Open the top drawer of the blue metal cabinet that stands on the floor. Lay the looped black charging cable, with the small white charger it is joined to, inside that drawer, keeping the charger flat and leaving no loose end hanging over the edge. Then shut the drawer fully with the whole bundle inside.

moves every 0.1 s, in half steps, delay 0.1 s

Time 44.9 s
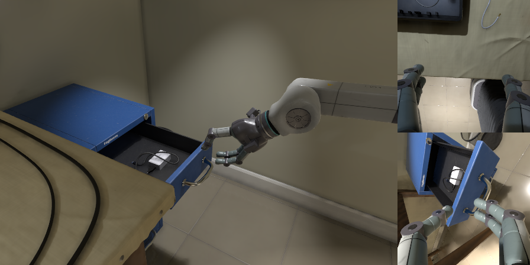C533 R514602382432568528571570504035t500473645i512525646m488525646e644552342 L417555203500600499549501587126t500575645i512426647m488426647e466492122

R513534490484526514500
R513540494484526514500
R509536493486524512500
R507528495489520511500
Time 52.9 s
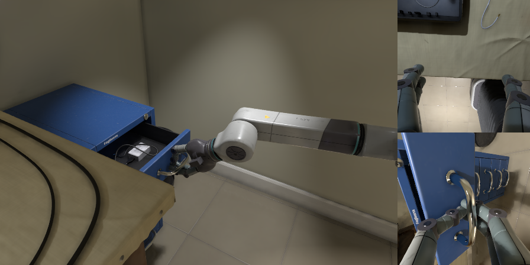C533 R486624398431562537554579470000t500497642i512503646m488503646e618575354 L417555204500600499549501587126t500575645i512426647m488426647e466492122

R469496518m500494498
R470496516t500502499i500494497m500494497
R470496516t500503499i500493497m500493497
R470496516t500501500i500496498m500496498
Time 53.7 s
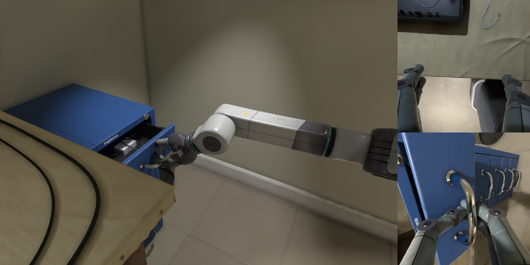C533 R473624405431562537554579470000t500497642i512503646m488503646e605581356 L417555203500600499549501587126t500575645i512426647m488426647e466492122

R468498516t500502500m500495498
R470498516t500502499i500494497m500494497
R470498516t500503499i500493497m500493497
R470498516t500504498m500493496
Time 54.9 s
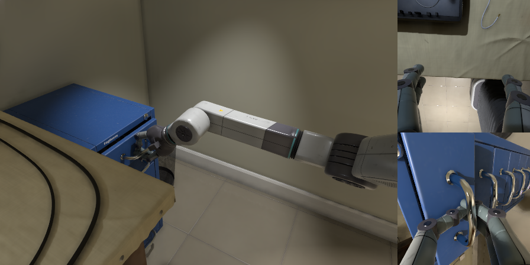C533 R458624413431562537554579470000t500497642i512503646m488502646e587586357 L417555203500600499549501587126t500575645i512426647m488426647e466492122

Rt500503499m500494497
Rt500504499i500493497
R498496500t500497502i500498499m500499499
R496498501i500499500
R494498501t500496502i500499500m500500499
R494496501i500499499
R494496501t500497501
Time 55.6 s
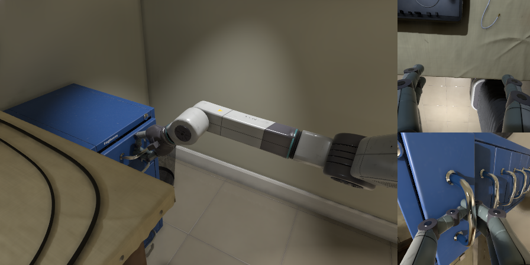C533 R457624414431562537554579470000t500497643i512503647m488503646e586586357 L417555204500600499549501587126t500575645i512426647m488426647e466492122

R494498501t500504498i500492496m500492497
R494498503t500508495i500489494m500489495
R494498503t500509494i500489494m500489494
R494498503t500502498i500494497m500493497
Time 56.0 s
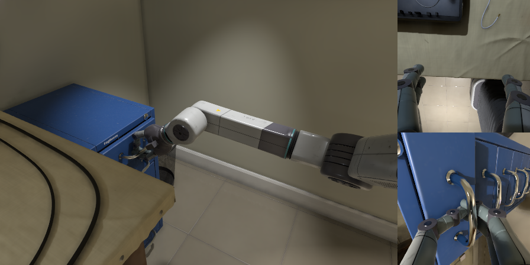C533 R456624414431562537554579470000t500498642i512502646m488502646e584586357 L417555203500600499549501587126t500575645i512426647m488426647e466492122

R496496503t500498501i500498499m500496499
R496496501t500497502i500499500m500497500
R496496501t500499502m500499500
R496496503t500500501i500497499m500498499
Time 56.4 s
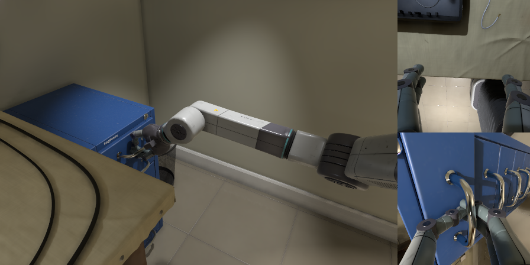C533 R454624415431562537554579470000t500497642i512502646m488502646e583586357 L417555203500600499549501587126t500575645i512426647m488426647e466492122

R496498503t500502500i500496498m500497498
R496498501t500503499i500495498m500496497
R496498501t500504499m500495497
R496496501t500504498i500494497m500494497
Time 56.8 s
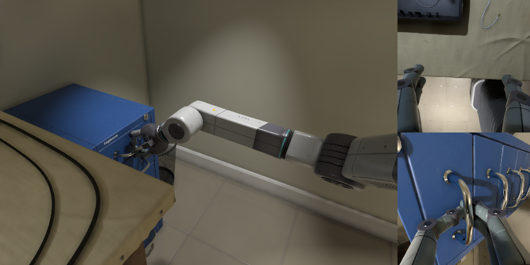C533 R453624416431562537554579470000t500497643i512502646m488502646e581586357 L417555204500600499549501587126t500575645i512426647m488426647e466492122

R496496501t500501500i500496498m500496498
R496496503t500496502i500500499m500501500
R496496503
R494496503t500496502i500499500
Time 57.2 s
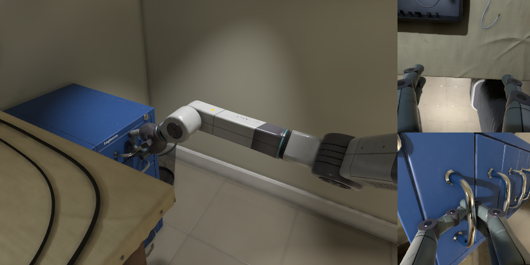C533 R452624416431562537554579470000t500498642i512503646m488503646e580586357 L417555203500600499549501587126t500575645i512426647m488426647e466492122

R493496505t500502498i500493497m500493497
R493496505t500505496i500489495m500489495
R502498500t500502498i500491496m500490496
R502496500t500499501i500495498m500493498
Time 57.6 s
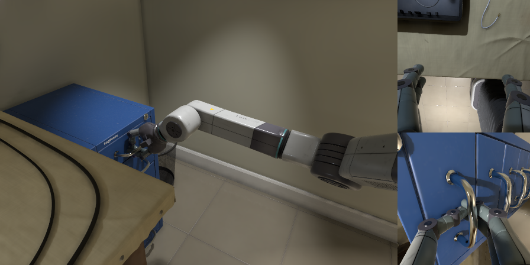C533 R452624416431562537554578470000t500499641i512504646m488504646e579586357 L417555203500600499549501587126t500575645i512426647m488426647e466492122

Rt500497502i500498499m500496499
hold
R498494500t500499502i500497499m500496499
hold
R500494500t500498502i500498499m500497499
R504496497t500491503i500505500m500504500
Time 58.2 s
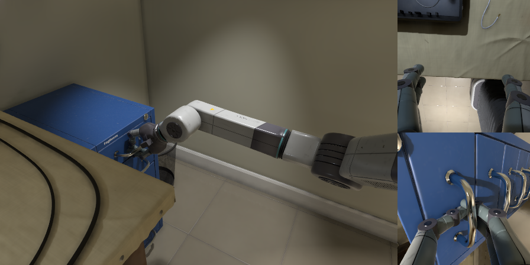C533 R452624416431562537554578470000t500498642i512503646m488503647e580586357 L417555203500600499549501587126t500575645i512426647m488426647e466492122

R511496493t500482503i500515501m500515500
R515494492t500477503i500519501m500521500
R515494492t500479502i500517500m500519500
R513494494t500482502i500511500
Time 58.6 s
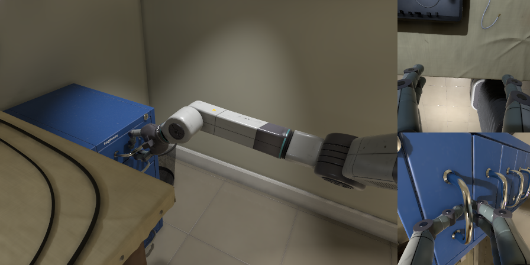C533 R454624415431562537554579470009t500488644i512514647m488513647e582586357 L417555203500600499549501587126t500575645i512426647m488426647e466492122

R509494495t500485502
R506494499t500487501
R504494499t500489501
hold
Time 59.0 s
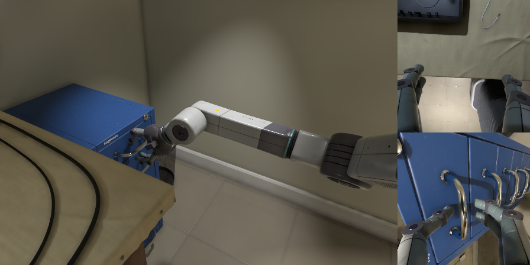C533 R456624414431562537554578470034t500473645i512524647m488524647e585586357 L417555204500600499549501587126t500575645i512426647m488426647e466492122

R502492498
R502492498t500494502
R502492498t500495502
Rt500497502
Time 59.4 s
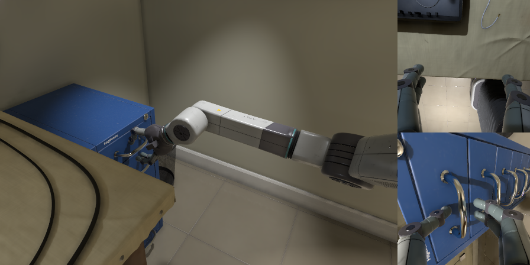C533 R456624414431562537554579470037t500470645i512524647m488525647e585586357 L417555204500600499549501587126t500575645i512426647m488426647e466492122

R502492498
Rt500498501
R502494498t500499501
Rt500500501
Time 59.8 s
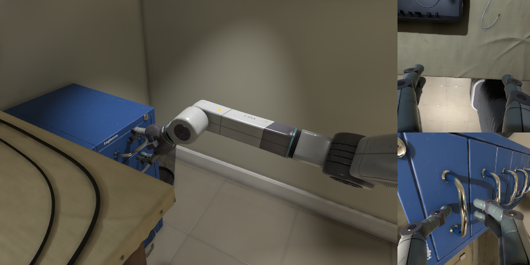C533 R457623414431562537554579470037t500470646i512524647m488525647e586586357 L417555203500600499549501587126t500575645i512426647m488426647e466492122

Rt500501500
Rt500502500
hold
R502496498t500498499i500504500m500504500
R506492497t500493499i500510500m500510500
R511488495t500487499i500515500m500515500
R513486494t500484500i500518500m500518500
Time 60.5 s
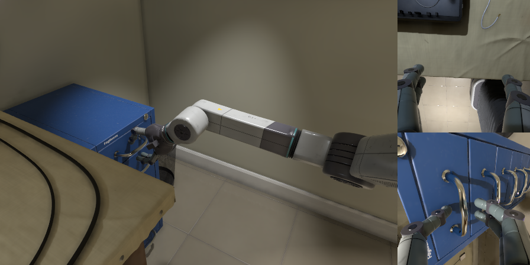C533 R457623413431562537554579470045t500468646i512530647m488530647e587585358 L417555204500600499549501587126t500575645i512426647m488426647e466492122

R515484492t500482500i500519500m500519500
R520482488t500481500i500519500m500519500
R520478487t500481500i500519500m500519500
R522478487t500481500i500519500m500519500
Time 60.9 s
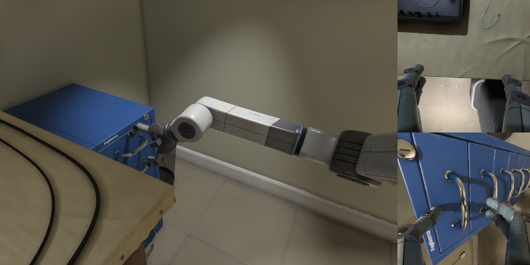C533 R460620412431562537554579470082t500450646i512549647m488549647e590584358 L417555204500600499549501587126t500575645i512426647m488426647e466492122

R522476489t500484500i500516500m500515500
R524478489t500486499i500514499m500514499
R524476489
R524478487t500496500
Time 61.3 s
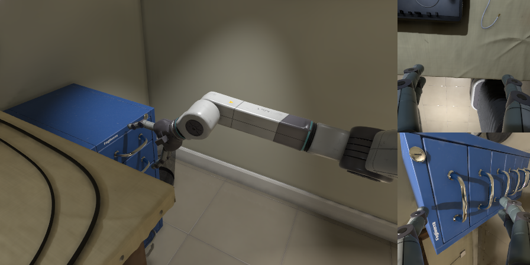C533 R465616409431562537554579470126t500427646i512572647m488572647e596581359 L417555203500600499549501587126t500575645i512426647m488426647e466492122

R522476487t500499500m500501500
R522478485
R524478487
R524478487
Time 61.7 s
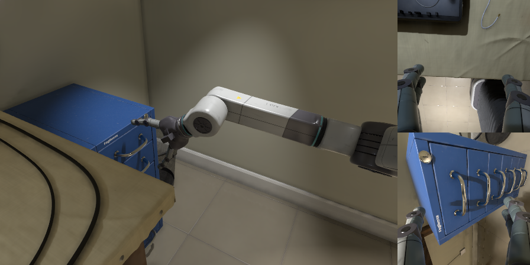C533 R469613407431562537554579470126t500425646i512574646m488574646e600579359 L417555203500600499549501587126t500575645i512426647m488426647e466492122

R524478489
R522478487
R522478487
R522480485
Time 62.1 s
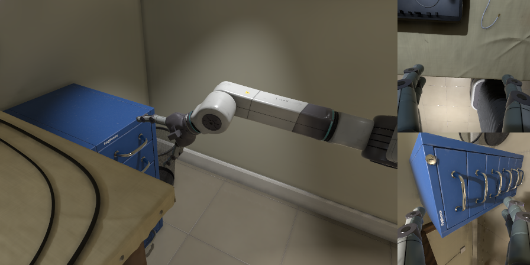C533 R474608404431562537554579470126t500425645i512574646m488574646e607574360 L417555204500600499549501587126t500575645i512426647m488426647e466492122

R524478487
R524478487
R522476487
R522478485
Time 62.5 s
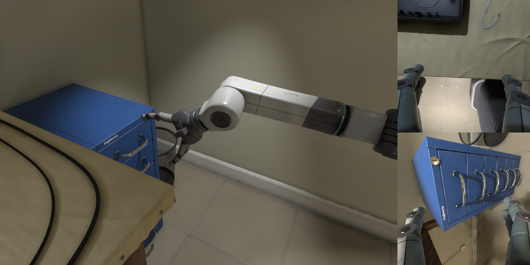C533 R478605402431562537554579470126t500425645i512574646m488574646e611571360 L417555204500600499549501587126t500575645i512426647m488426647e466492122

R524480487
R524480487
R524478489
R524478487
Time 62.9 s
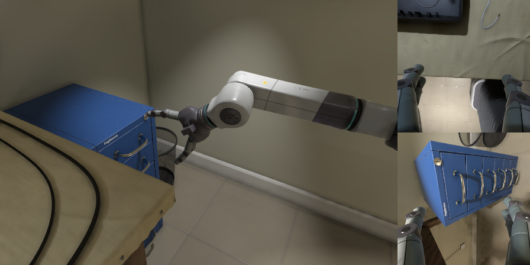C533 R482601399431562537554579470126t500425645i512574646m488574646e615567360 L417555204500600499549501587126t500575645i512426647m488426647e466492122

R524478487
R524478487
R522478489
R520480488
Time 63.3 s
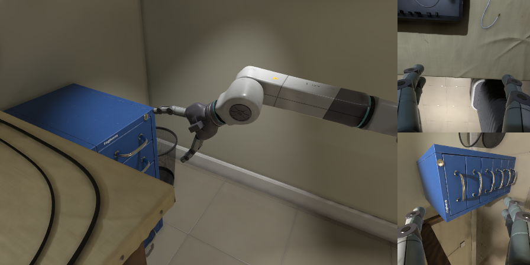C533 R486597397431562537554579470126t500425645i512574646m488574646e620566358 L417555204500600499549501587126t500575645i512426647m488426647e466492122

R515484490
R513488492
R509490495
hold
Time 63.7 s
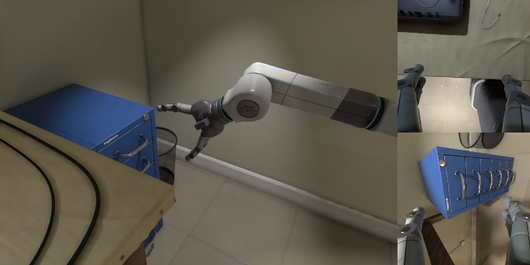C533 R489595395431562537554579470126t500425645i512574646m488574646e623567356 L417555204500600499549501587126t500575645i512426647m488426647e466492122

hold
hold
hold
hold
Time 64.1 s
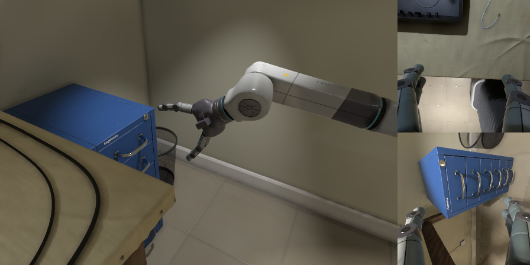C533 R490594395431562537554579470126t500425645i512574646m488574646e623567356 L417555204500600499549501587126t500575645i512426647m488426647e466492122

hold
hold
hold
hold
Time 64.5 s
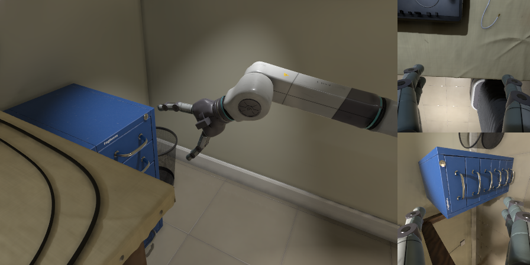C533 R490594395431562537554579470126t500425645i512574646m488574646e623567356 L417555204500600499549501587126t500575645i512426647m488426647e466492122

done
